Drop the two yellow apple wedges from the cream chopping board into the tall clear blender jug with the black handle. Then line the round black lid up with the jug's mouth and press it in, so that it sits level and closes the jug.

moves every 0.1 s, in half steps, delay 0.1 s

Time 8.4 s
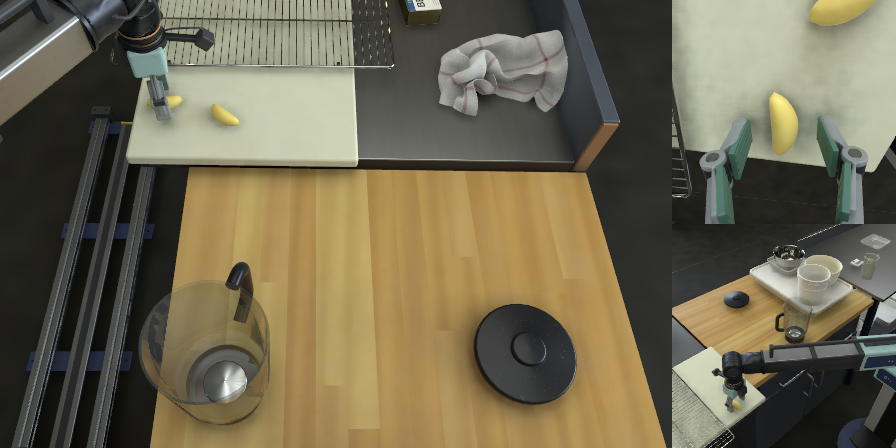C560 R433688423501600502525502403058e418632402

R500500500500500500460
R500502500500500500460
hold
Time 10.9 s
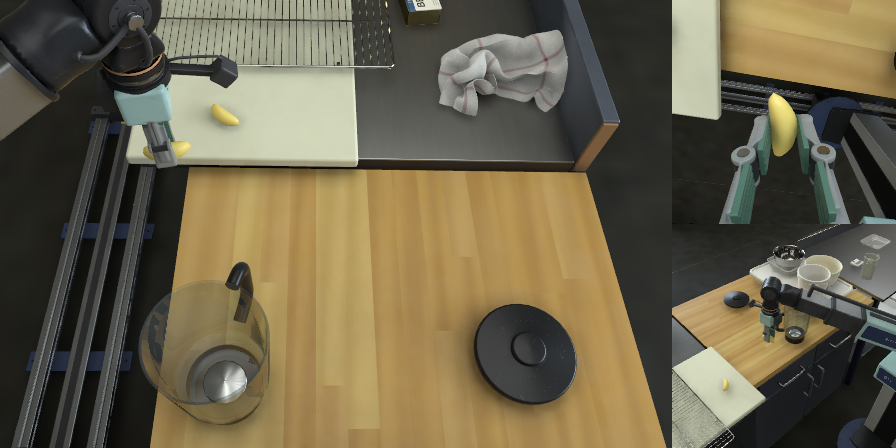C560 R454645359501600503525503403023e434595342

R549468351
R549472351
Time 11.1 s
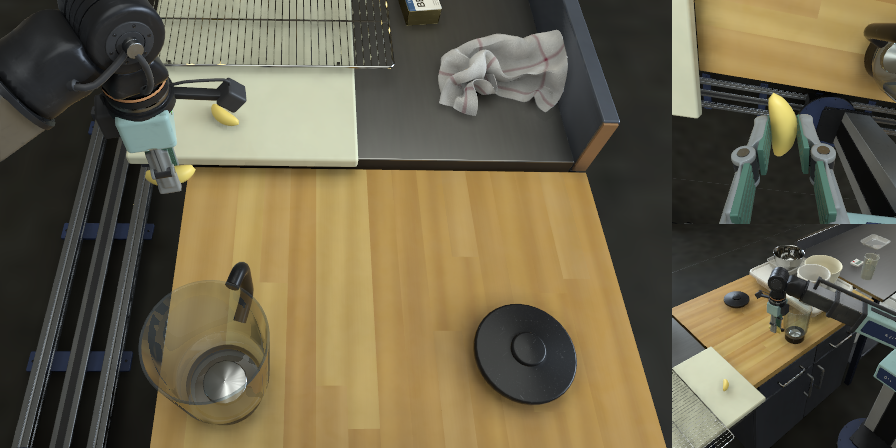C560 R458642347501600503525503403023e437592331

R549478351
R551482352
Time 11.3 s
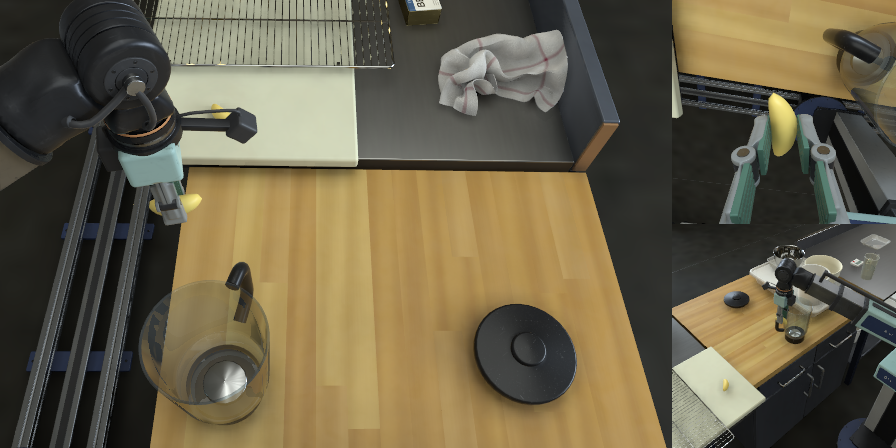C560 R462640335501600503525503403023e440591321

R548492355
R546502364
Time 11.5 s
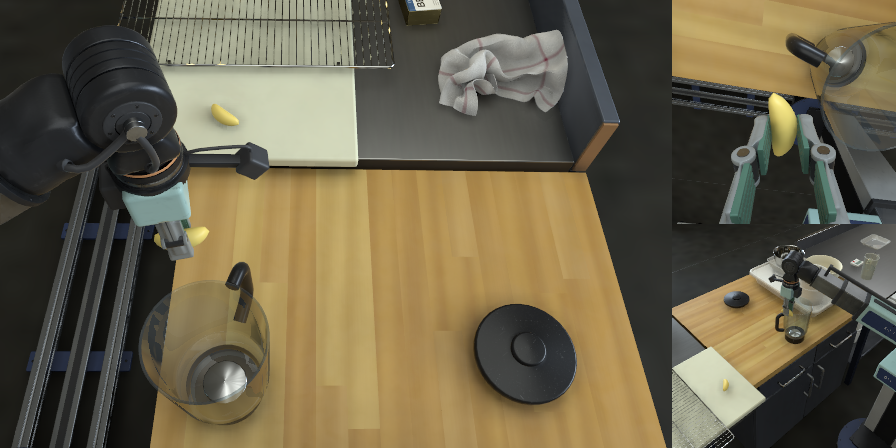C560 R466638323501600503525503403023e443590311

R534514389
R526524419
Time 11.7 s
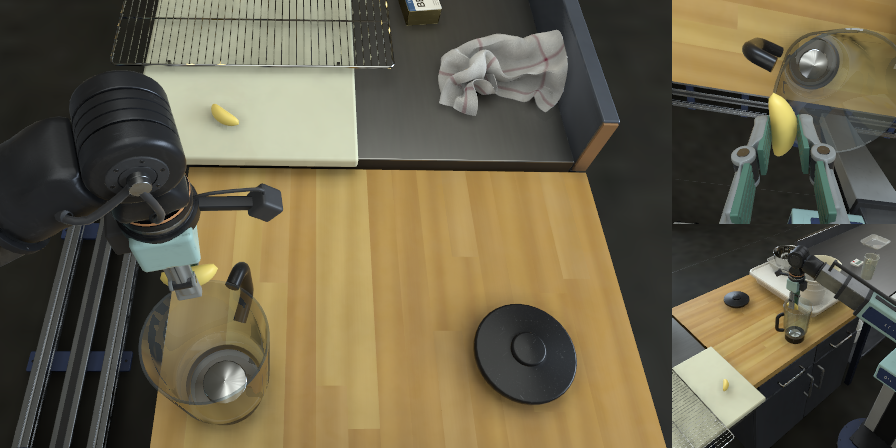C560 R469639311501600503525503403023e446591302

R514522454
hold
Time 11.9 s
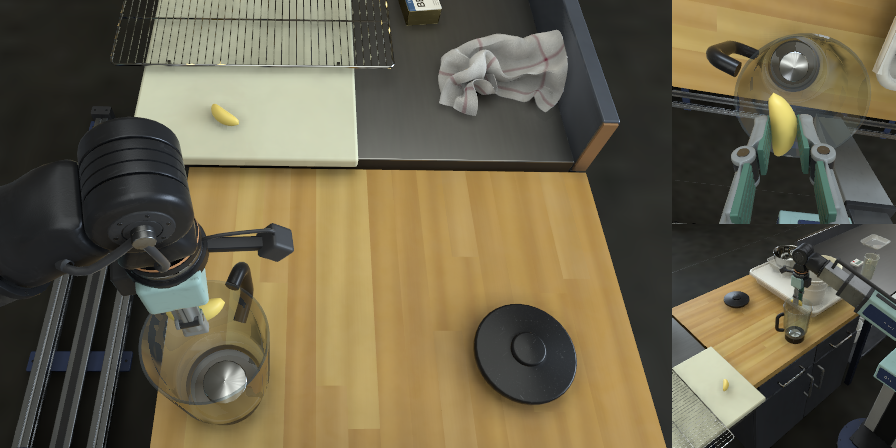C560 R471641305501600503525502403023e447592298

hold
hold
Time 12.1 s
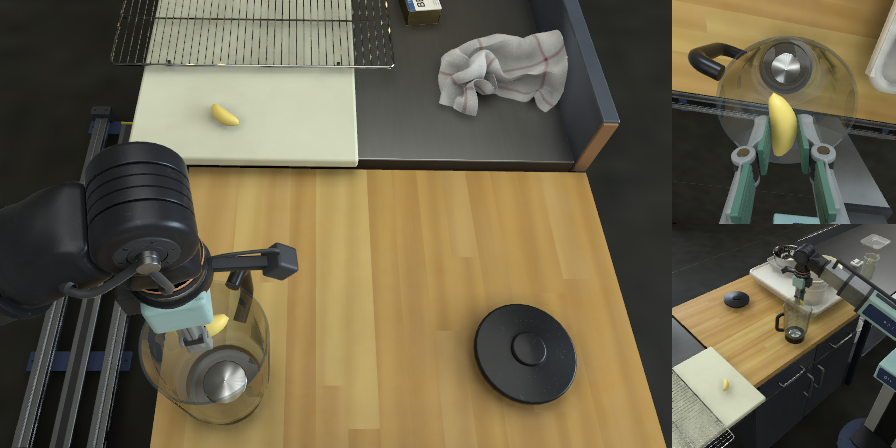C560 R472642303501600502525502403023e447593297

hold
R500500500500500500521
hold
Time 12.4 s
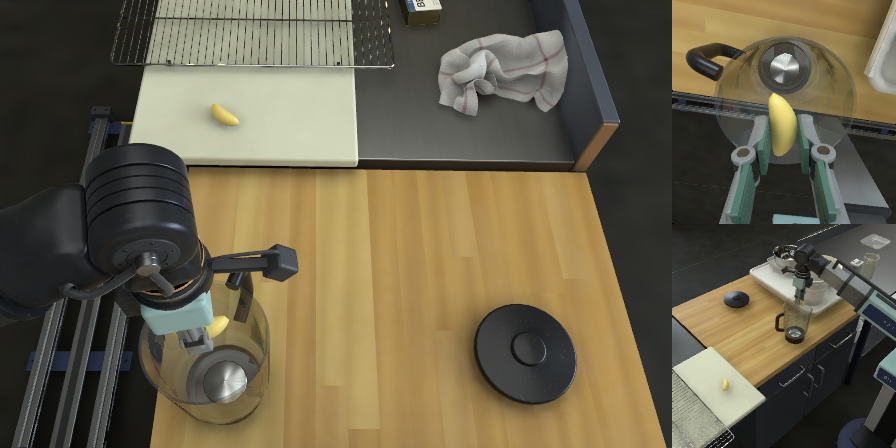C560 R472642303501600502525502403023e447593297

hold
hold
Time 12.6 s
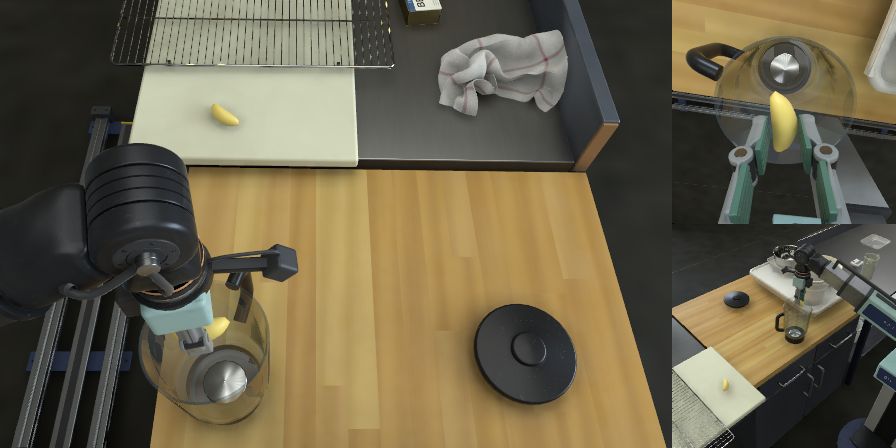C560 R472642303501600502525502403043e447593297

hold
hold
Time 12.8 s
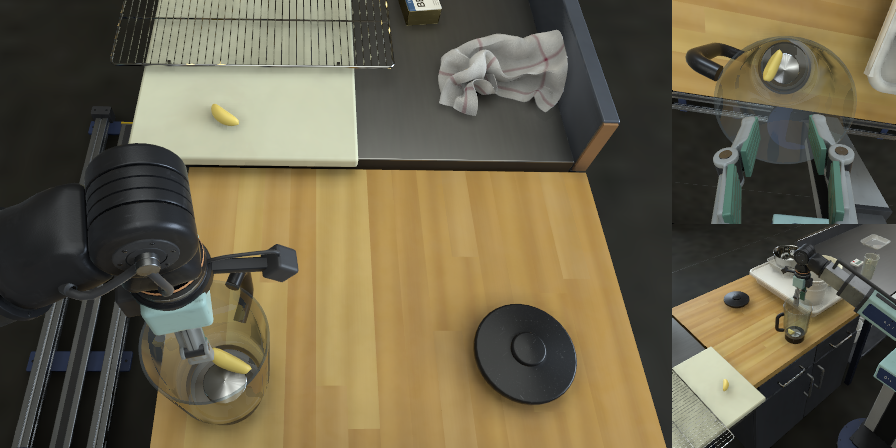C560 R472642303501600502525502403044e447593297

R499492513
R498480533
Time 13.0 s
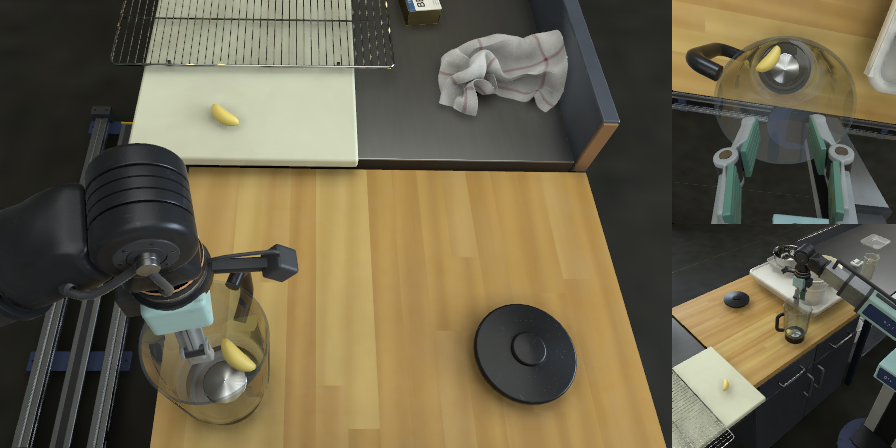C560 R472642304501600502525502403044e447593298

R494474567500504500500
R489482603500510500500
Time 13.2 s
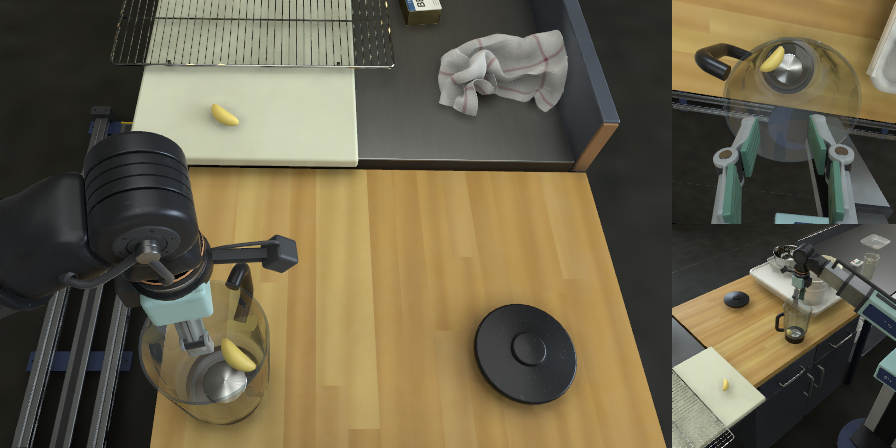C560 R471639308501600502524502403044e447591301

R485496631500520500515
R482508644500530500500
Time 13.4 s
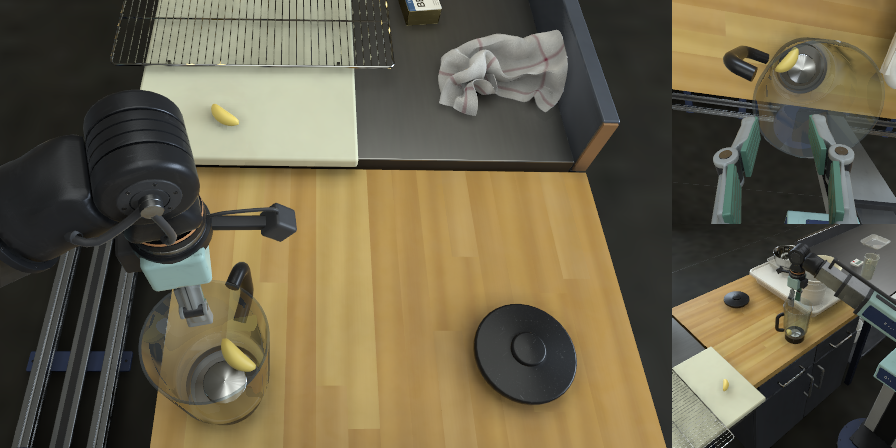C560 R470638318501600502520502402044e446590310

R481518649500538500500
R481524651501542501500
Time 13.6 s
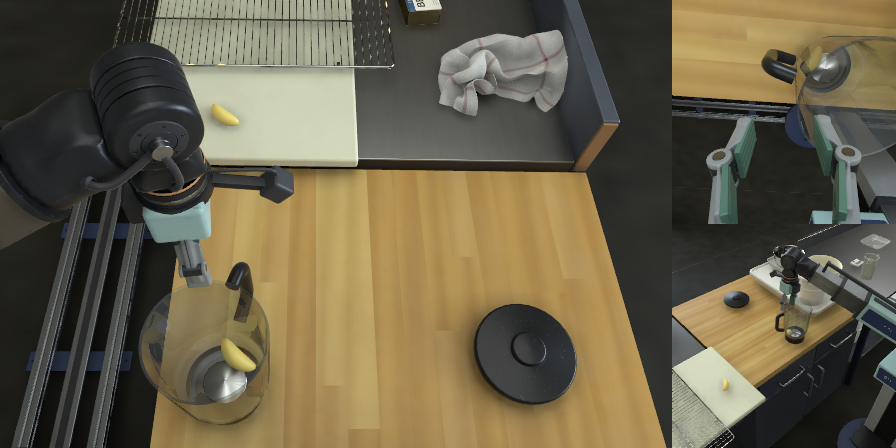C560 R469640330502600501510501401059e446591320

R482530653503544500500
R484536651503544500500
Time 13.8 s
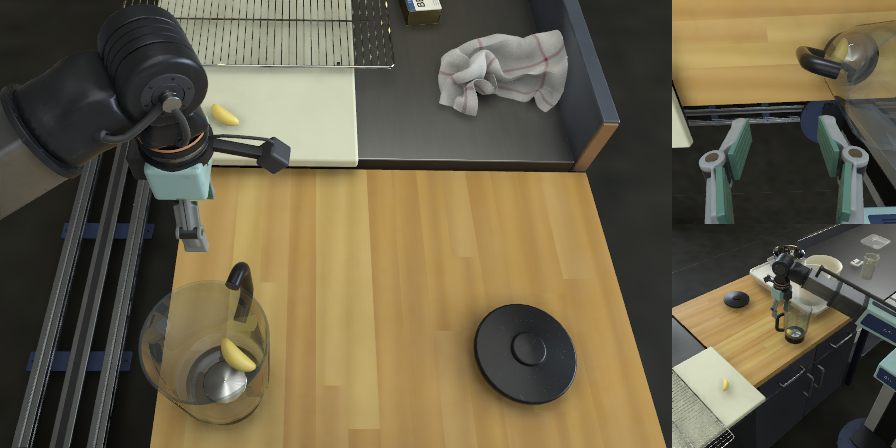C560 R467642342502600501498501400059e445592331

R482540647501544499500
R483542646500544500500
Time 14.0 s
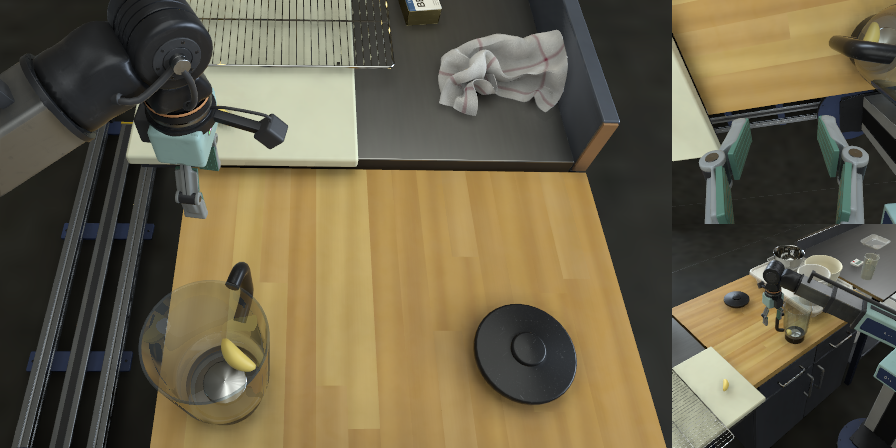C560 R466645354502600501485502401059e444595342

R483544646501544501500
R483544646501544501500
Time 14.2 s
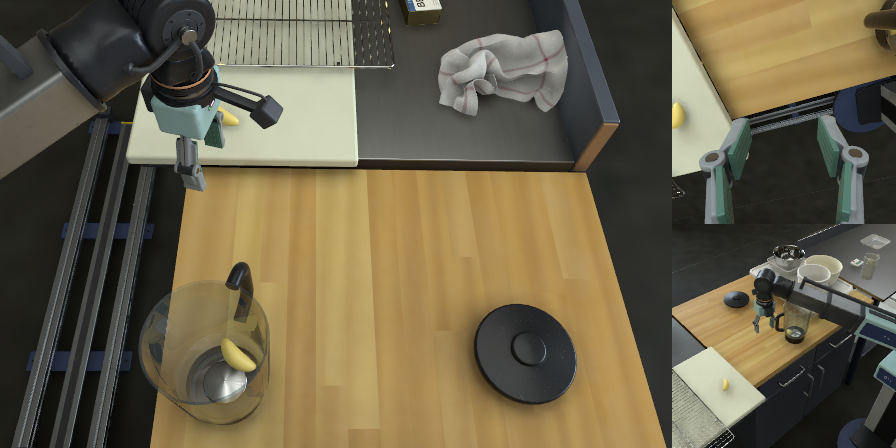C560 R464649366502600501473501404059e444598353

R483548646503544500500
R483550643501544499500
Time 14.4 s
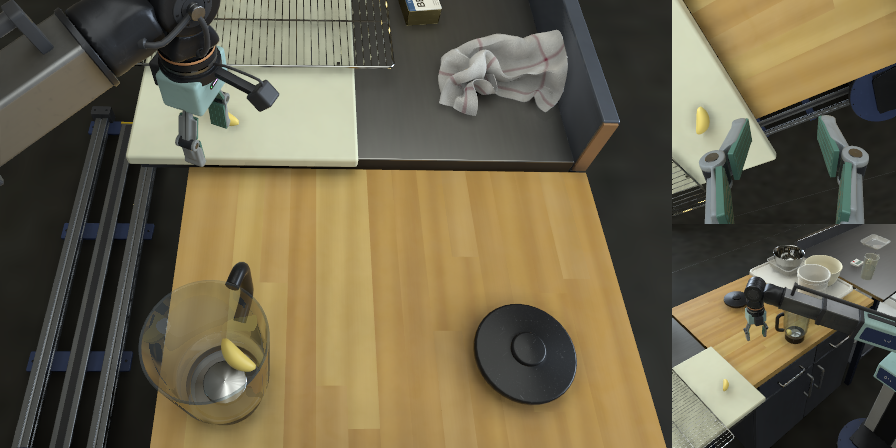C560 R463652378502600500461501408059e444601363

R482558641501544499500
R482564639500542500500
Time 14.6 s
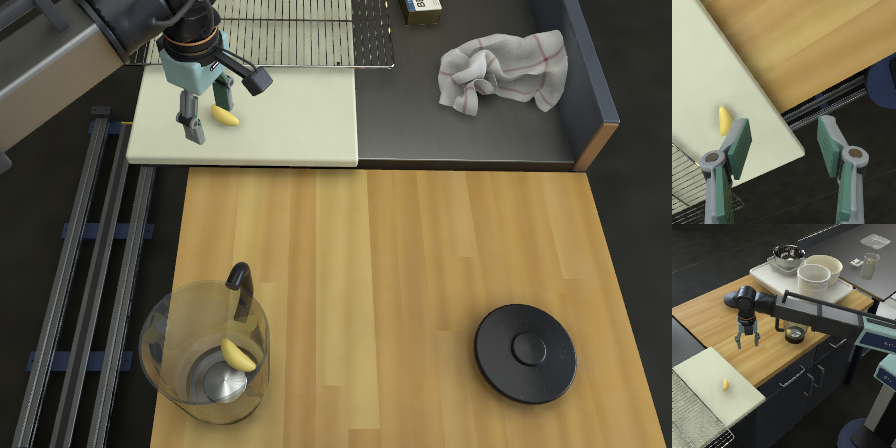C560 R462657389503600500450502413059e443605374

R481570633501534501500
R483574624501526501500
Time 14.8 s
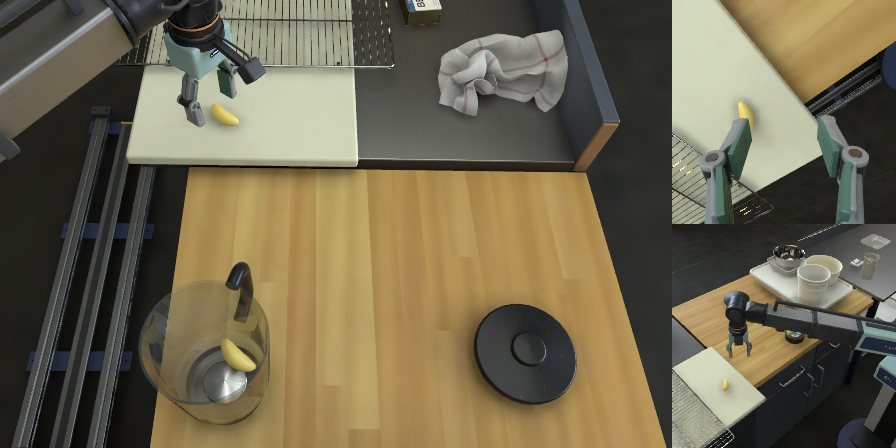C560 R460662400503600500441501420059e442609384

R486570603503516500500
R490562574
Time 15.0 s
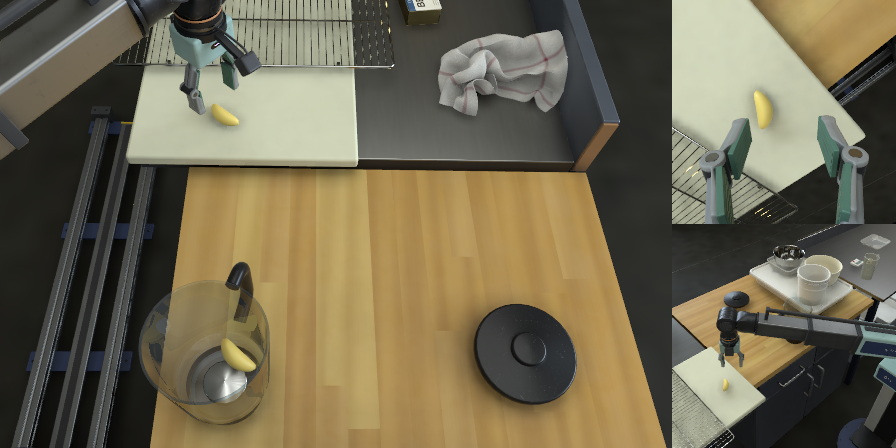C560 R459669410502600500436501423059e442614393

R494546546
R499528523
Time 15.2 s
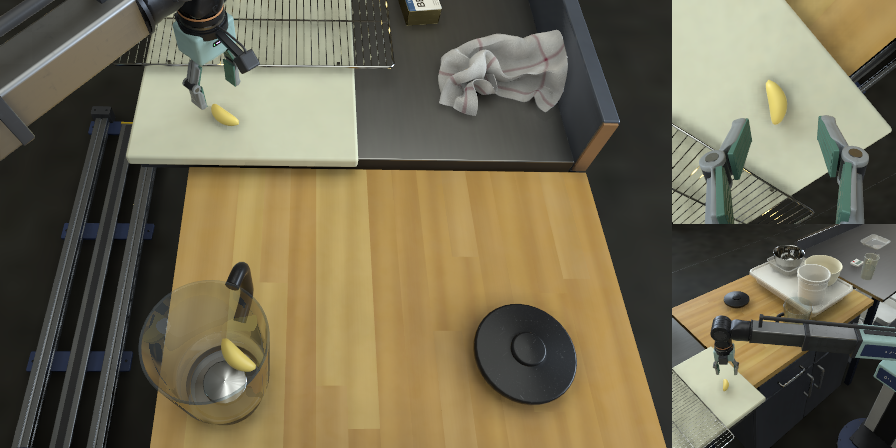C560 R458673414503600500435502424059e441618397

hold
R500504503500500500500
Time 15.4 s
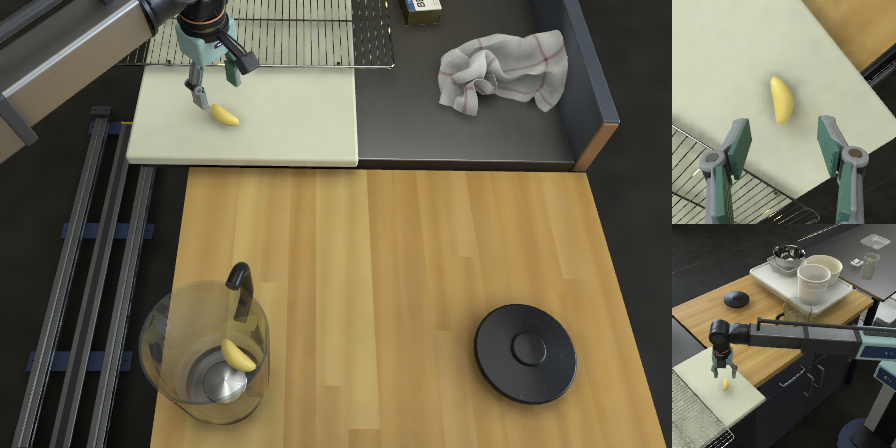C560 R458675416503600500435502424059e441620398

hold
hold
R497530500500492500500
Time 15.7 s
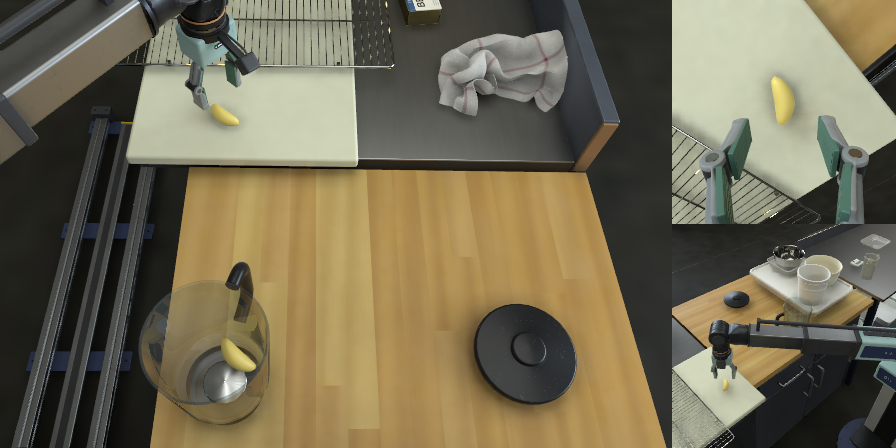C560 R458675416503600500435502424059e441620398

R497560500500484500500
R497578503500484500500
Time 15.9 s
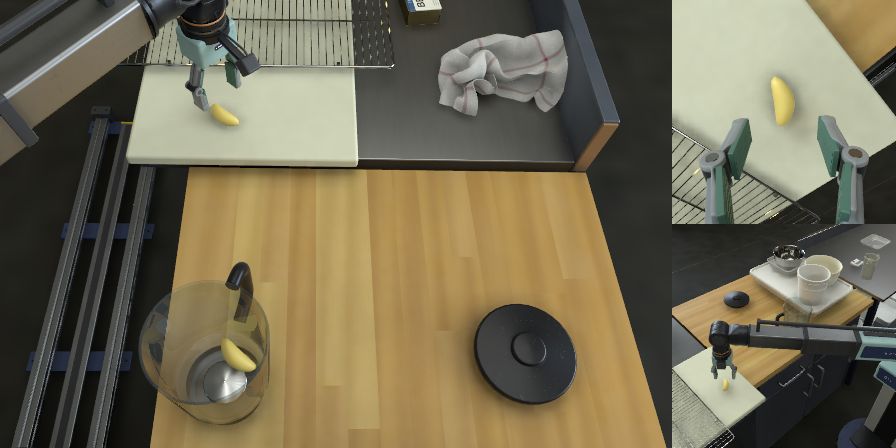C560 R458678416503600500437502422059e441623398

R499574504
R500550503
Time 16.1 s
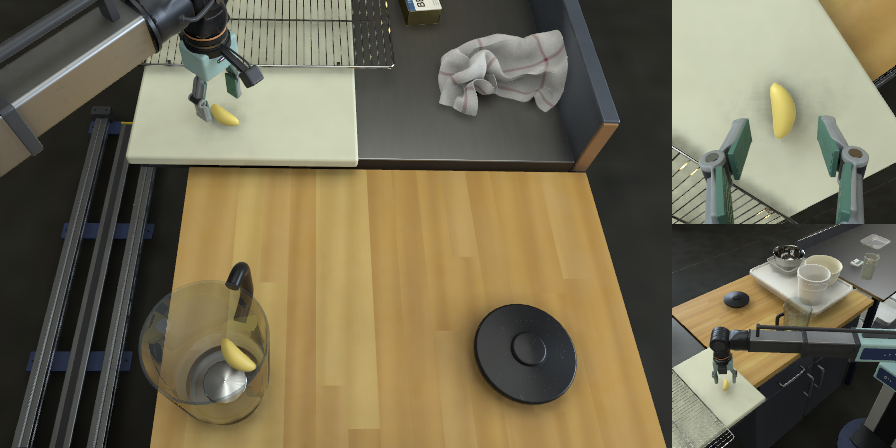C560 R458685416503600500441502420059e441629398

R500528500
hold
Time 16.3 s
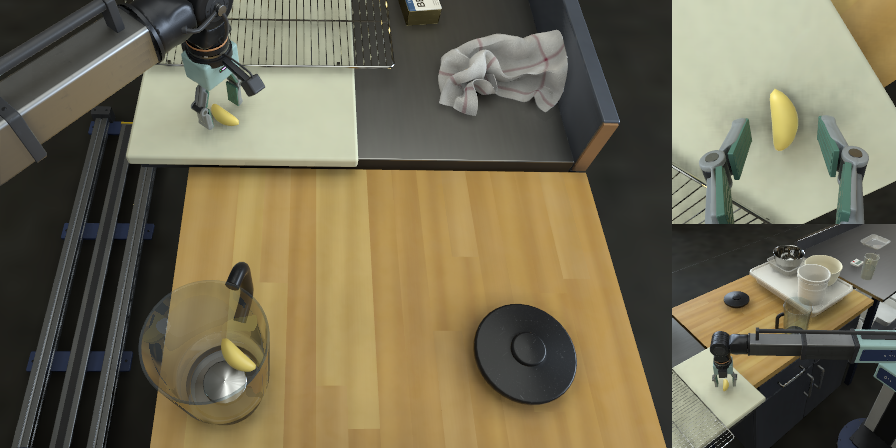C560 R458688416503600500441502419059e441632399

hold
R500502500500500500460
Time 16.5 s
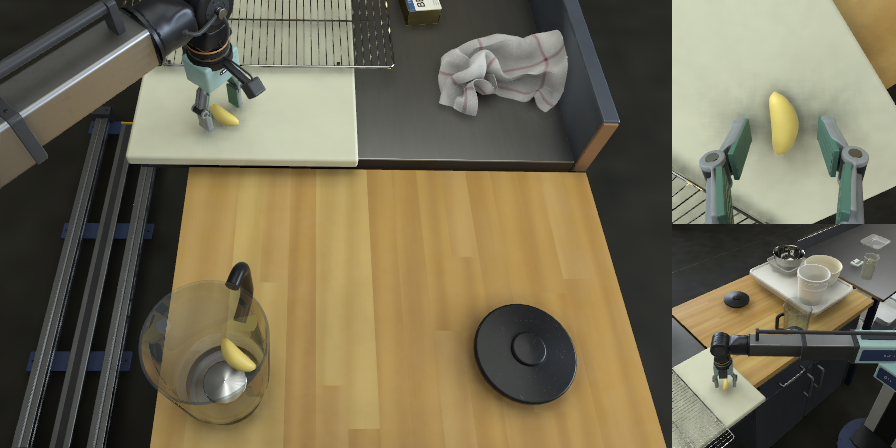C560 R458689416503600501441502419059e441632398

R500502500500500500460
R500502500500500500460
hold
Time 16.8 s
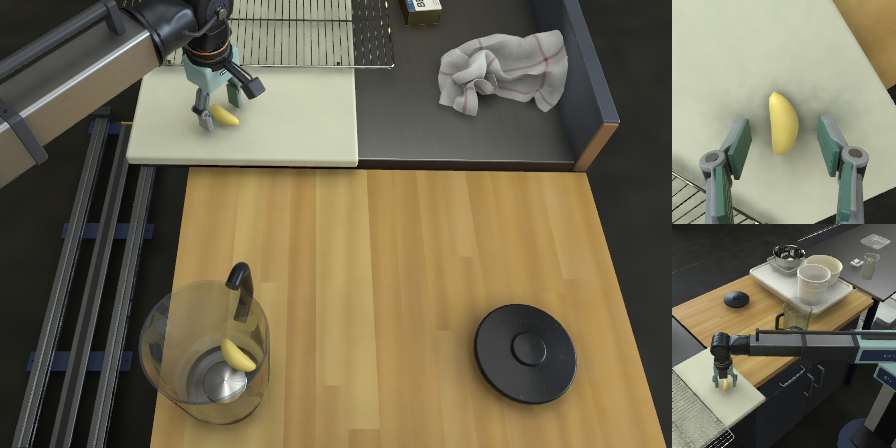C560 R458689416503600500441502419054e441632398

R500500500500500500468
hold
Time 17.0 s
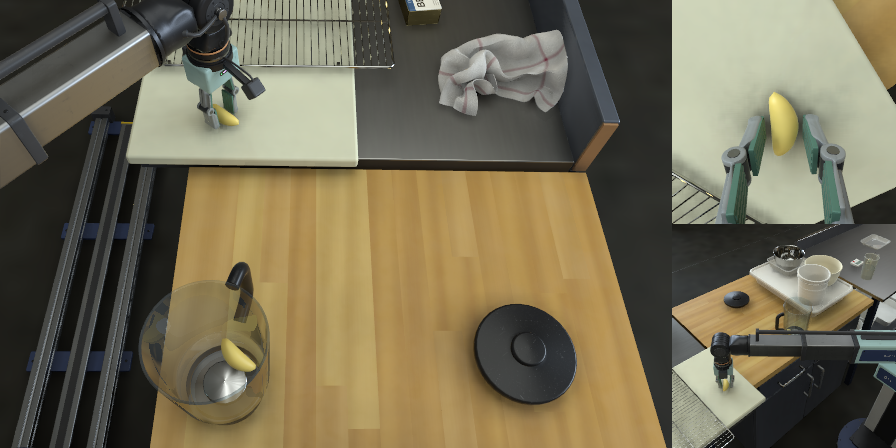C560 R458689416503600501441502419023e441632398

hold
hold
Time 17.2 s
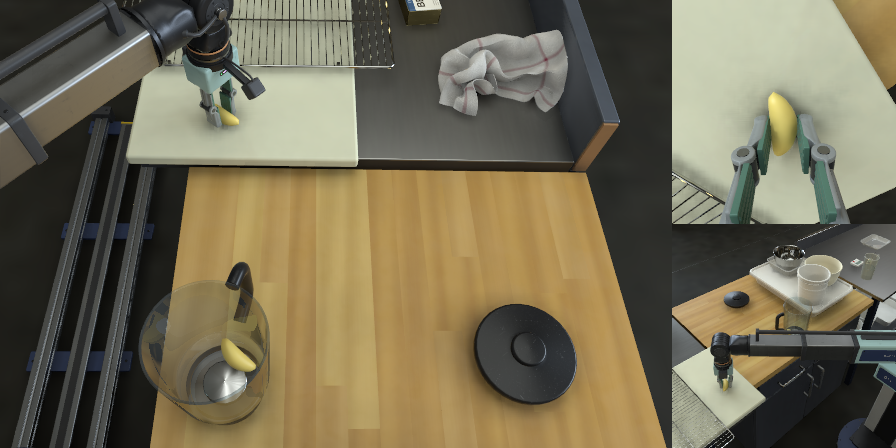C560 R458689416503600500441502419023e441632398

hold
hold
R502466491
